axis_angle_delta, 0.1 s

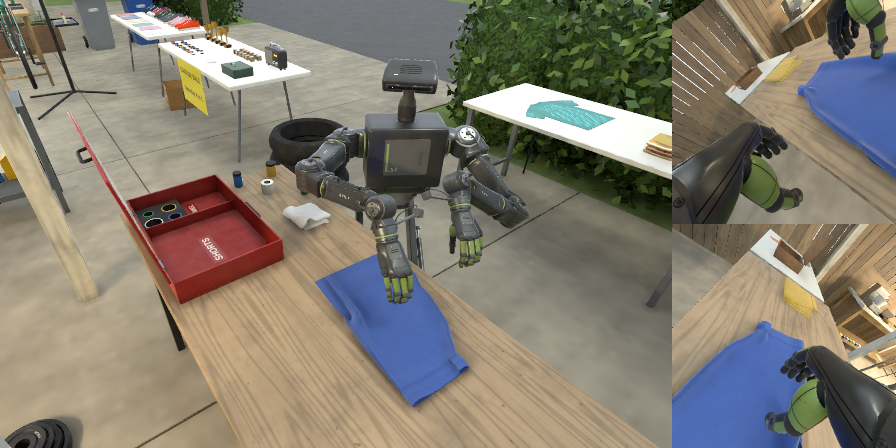R 658 -107 117, 0 2 -100, 96 28 1, 60, tips 15 9 124, 21 84 126, 4 84 126, -13 85 122, -27 87 109. L 508 98 97, 15 -1 -99, -98 -15 -14, 60, tips 15 -9 125, 21 -84 126, 4 -84 125, -13 -84 122, -27 -87 109. Base. Camera 1442 -298 890, -81 3 -58, 3 100 0

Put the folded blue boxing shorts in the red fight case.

right position: 0.3 -2.4 -1.1; rotation: 0.13 0.01 0.99 4.1; thumb: 0.0 0.0 0.0; index: 0.0 0.0 0.0; middle: 0.0 0.0 0.0; ring: 0.0 0.0 0.0; little: 0.0 0.0 0.0
left position: 1.3 -2.8 -0.5; rotation: -0.16 0.42 0.89 3.7; gripper: 6.0; thumb: 0.0 0.0 0.0; index: 0.0 0.0 0.0; middle: 0.0 0.0 0.0; little: 0.0 0.0 0.0
base: 0.0 0.0 0.0
